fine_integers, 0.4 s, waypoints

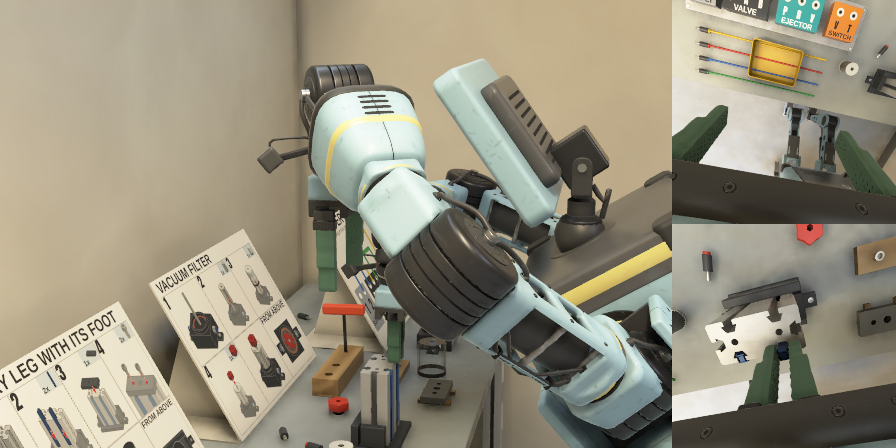R 427 -114 143, 2 0 -100, -1 -100 0, 12. L 411 264 385, 0 -1 -100, 0 -100 1, 110. Base. Camera 110 1341 679, 27 -94 -21, -96 -27 -2
42660,-11353,14315,31400,-194,374,1205,41066,26363,38543,31365,-1,10,11000,0,0,0

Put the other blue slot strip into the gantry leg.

42654,-11351,14302,31402,-202,372,2734,41044,26348,38540,31365,-1,8,11000,-15,-12,0
